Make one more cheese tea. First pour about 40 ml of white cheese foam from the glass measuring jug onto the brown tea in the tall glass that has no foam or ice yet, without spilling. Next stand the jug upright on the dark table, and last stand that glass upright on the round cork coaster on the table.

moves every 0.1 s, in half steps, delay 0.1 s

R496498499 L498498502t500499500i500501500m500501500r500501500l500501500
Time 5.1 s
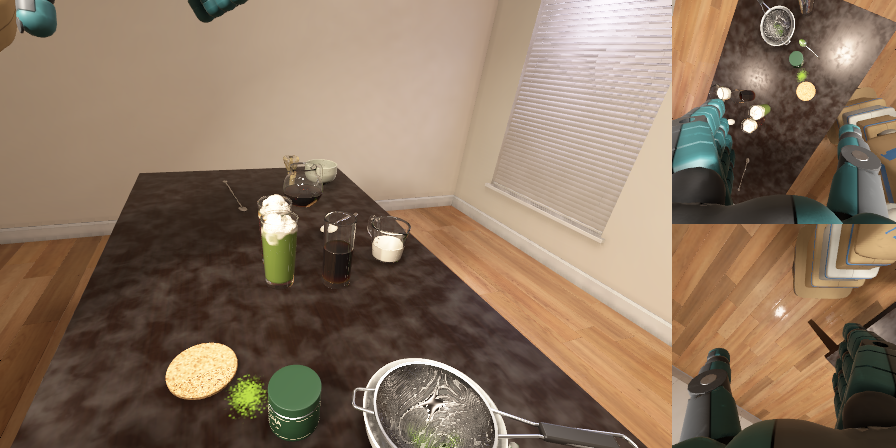C526 R367520201500600500544500590156t500404681i543593684m514593684r486593684l457593684e291471174 L448491358529596499433520428156t500597680i543407683m514407683r486407683l457407683e397456429

L508502500498496502500t500494500i500506500m500506500r500506500l500506500
R494498501 L522506494491492502500t500488500i500512500m500512500r500512500l500512500
L541512488487486506500t500488500i500512500m500512500r500512500l500512500
L558518485482482509500t500490500i500511500m500511500r500511500l500511500
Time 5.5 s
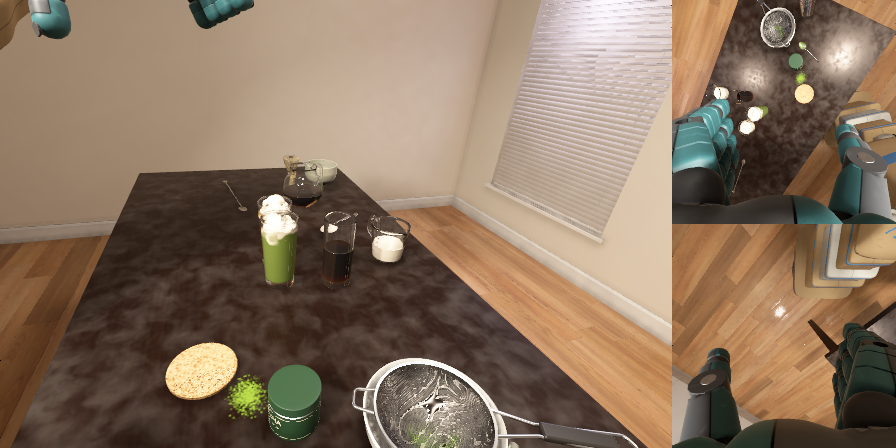C526 R367520201500600500544500590156t500404681i543593684m514593684r486593684l457593684e291471174 L451492356527596497435516425148t500589681i543416684m514416684r486416684l457416684e398456428

L571524483478478510500t500490499i500510500m500510500r500510500l500510500
L583532484476474509500t500491500i500504500m500504500r500504500l500504500
L590540489476472508500t500497500i500504500m500504500r500504500l500504500
L591546492476472506500t500497500
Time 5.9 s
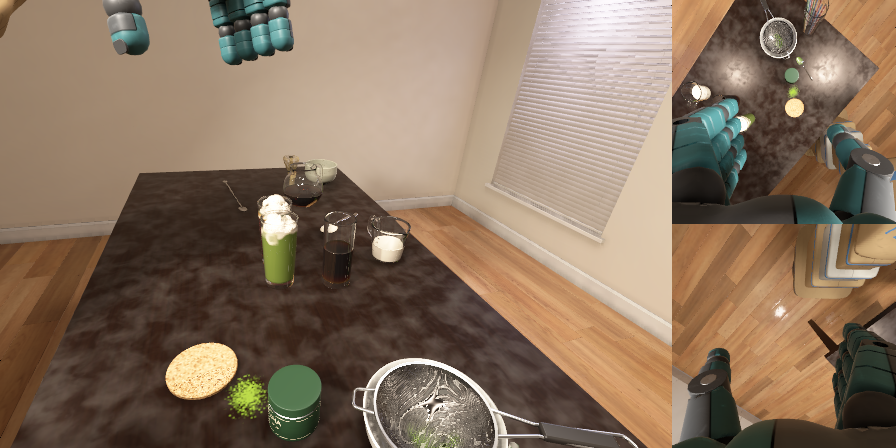C526 R367520201500600500544500590156t500404681i543593684m514593684r486593684l457593684e291471174 L468499353520597486449498414127t500578681i543425684m514425684r486425684l457425684e400452424

L589552495476472506500i500501500m500501500r500501500l500501500
L588558499476472506500t500488502i500504501m500504501r500504501l500504501
L585562503477472504500t500500499i500500499m500500499r500500499l500500499
L584566506475472501500t500493501i500503500m500503500r500503500l500503500
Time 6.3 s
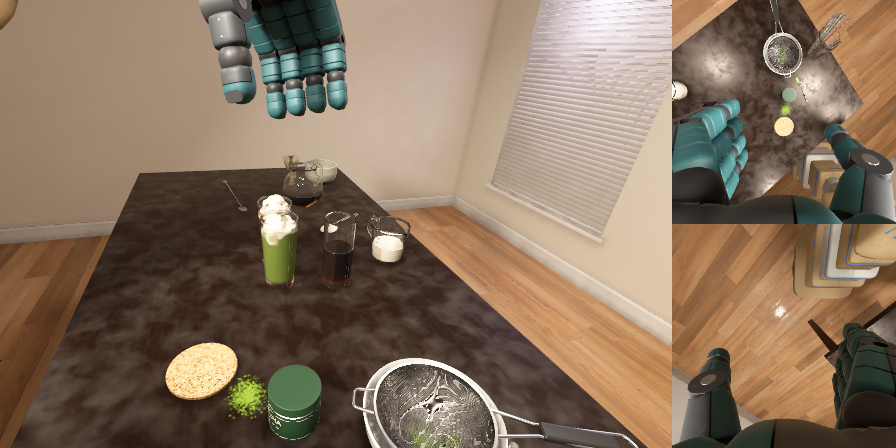C526 R367520201500600500544500590156t500404681i543593684m514593684r486593684l457593684e291471174 L487511351517595473468479407119t500573682i543428684m514428684r486428684l457428684e407448418

L580568510475472501500t500503499i500498500m500498500r500498500l500498500
L573570510473472501500i500499500m500499500r500499500l500499500
L566568509473472501500
L558564507472472498500
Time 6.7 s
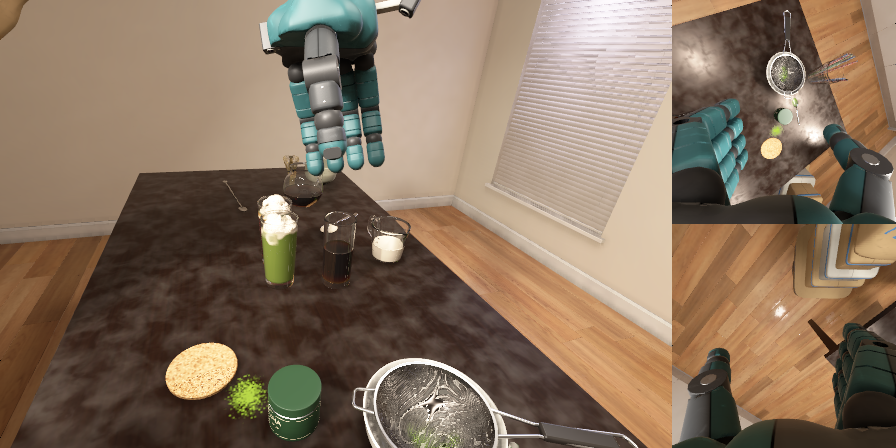C526 R367520201500600500544500590156t500404681i543593684m514593684r486593684l457593684e291471174 L505527353521589459488461409120t500574681i543428684m514428684r486428684l457428684e415450413

L551556508472472498500
L545548509472472497500
L541540508474472497500
L535534507472472497500
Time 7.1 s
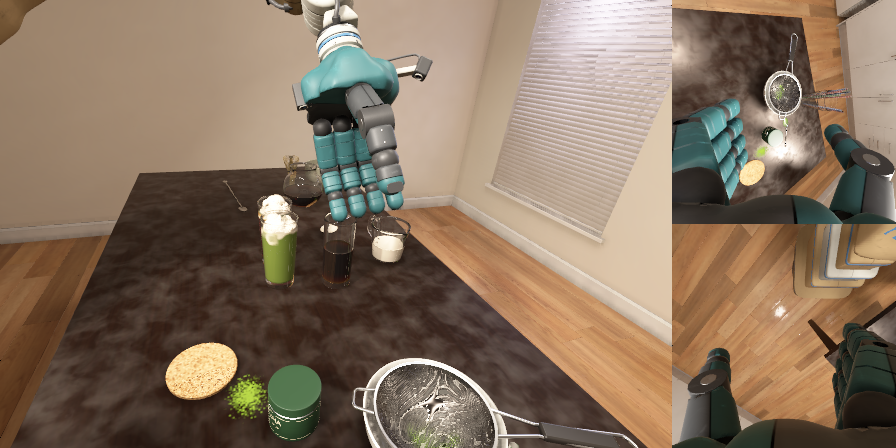C526 R367519201500600500544500590156t500404681i543593684m514593684r486593684l457593684e291470174 L516539354530579447506443418121t500575681i543428684m514428684r486428684l457428684e422454411

R493500496 L529526506472472497500
L525520507474472497500
L523514507474470497500
L519508506474470497500
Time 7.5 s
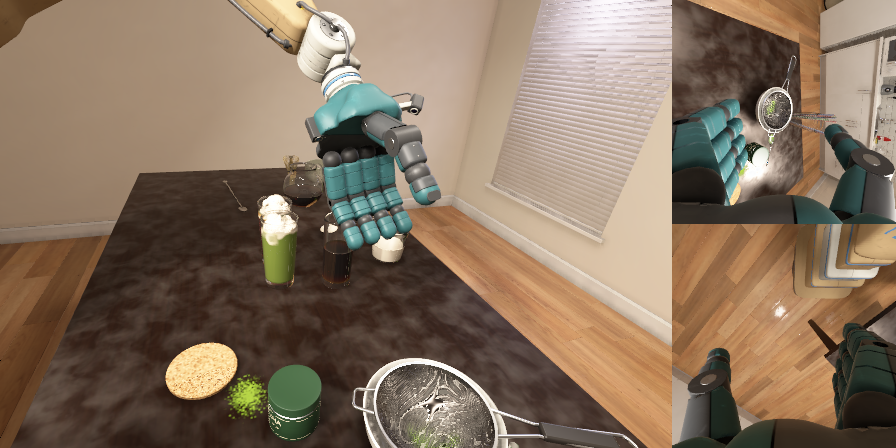C526 R367520201500600500544500590156t500404681i543593684m514593684r486593684l457593684e291470174 L523545356541569440518429432122t500575681i543428684m514428684r486428684l457428684e425458411

L515504507474470499500
L513502509474470499500
L511498508473472501500
L509496508475472501500
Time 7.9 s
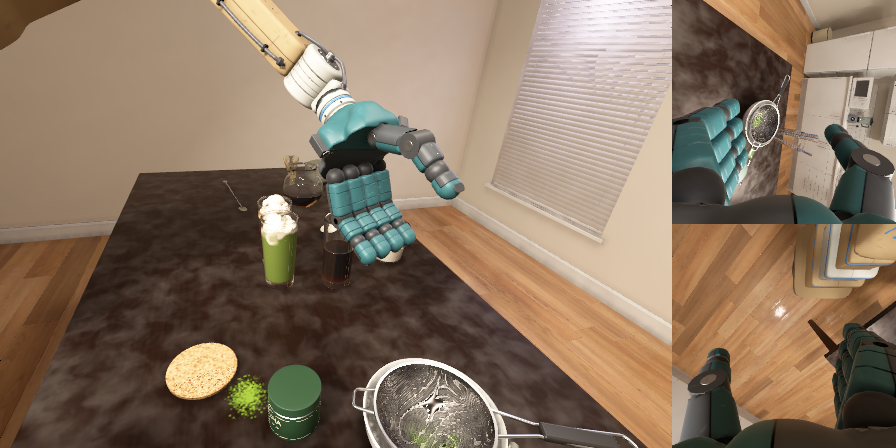C526 R367520201500600500544500590156t500404681i543593684m514593684r486593684l457593684e291470174 L529548358556555438532417455122t500575681i543428684m514428684r486428684l457428684e426461414

L506494509475470501500
L500494508475470503500
L498492508475472505500
L499492506476472506500
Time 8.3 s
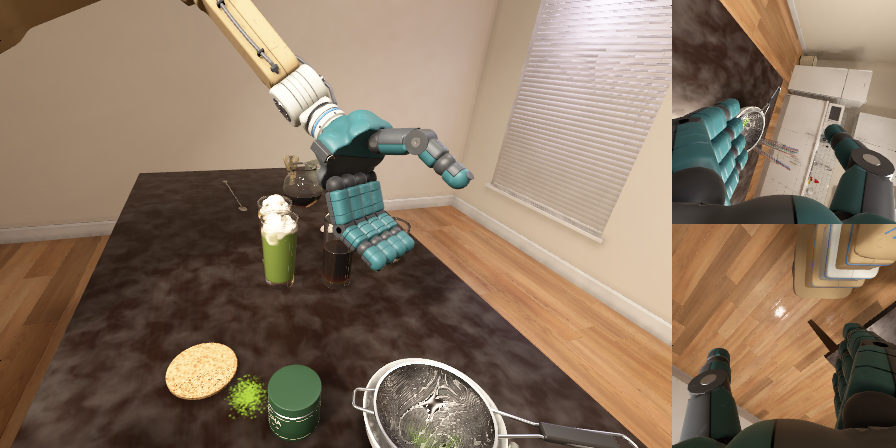C526 R367520201500600500544500590156t500404681i543593684m514593684r486593684l457593684e291471174 L531548359567546442542412479122t500575681i543428684m514428684r486428684l457428684e425464417

L497494505478474506500
L493496505480476506500
L491496504483480505500
L491494504487484506500
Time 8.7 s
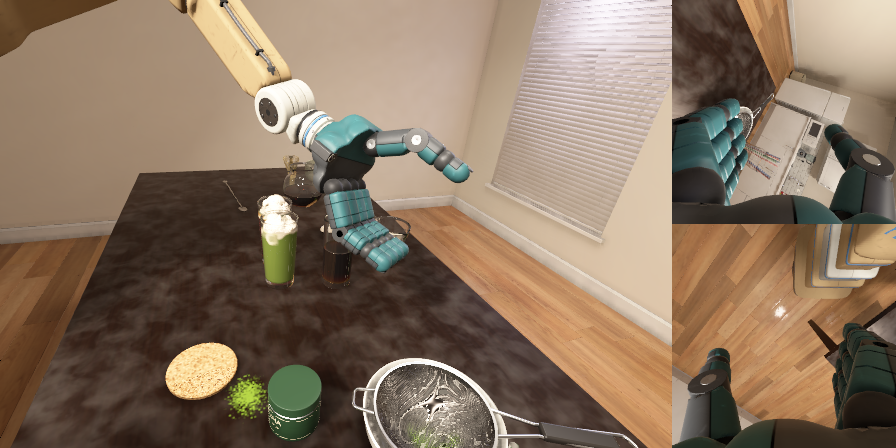C526 R367520201500600500544500590156t500404681i543593684m514593684r486593684l457593684e291471174 L531548360575541448548412501122t500575681i543428684m514428684r486428684l457428684e423467420

L491494502491490504500
hold
hold
hold
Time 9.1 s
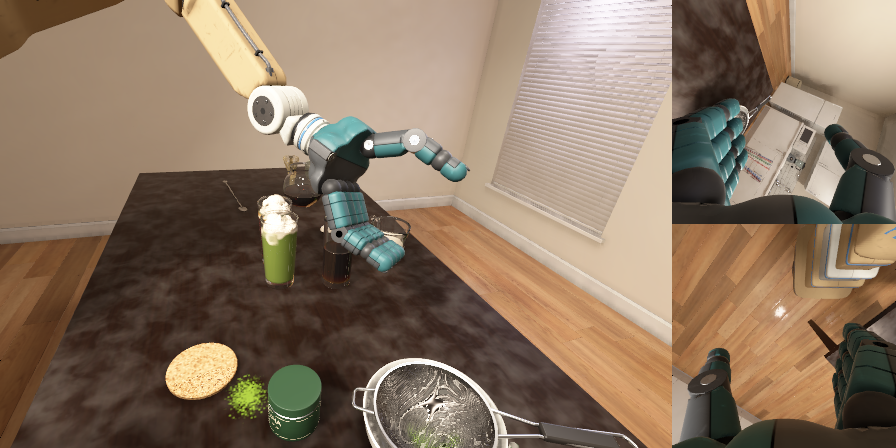C526 R367520201500600500544500590156t500404681i543593684m514593684r486593684l457593684e291471174 L530548360577540451550414509122t500575681i543428684m514428684r486428684l457428684e422468422

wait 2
L497492505500498500500
L505488515502496500500
L517482528502494502500
L526476544501490504500
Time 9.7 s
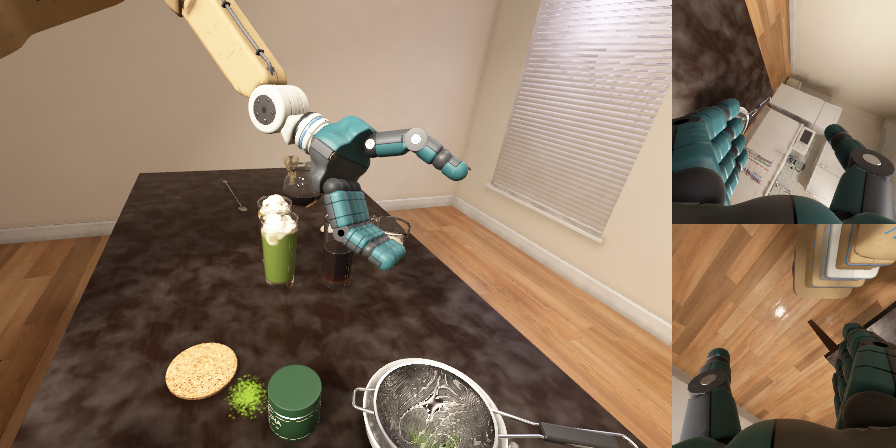C526 R367520201500600500544500590156t500404681i543593684m514593684r486593684l457593684e291471174 L531548362578540452550414509122t500575681i543428684m514428684r486428684l457428684e422468422

L533472560501486504500
L538470575503482507500
L539468589500480510500
L537468601498476512500
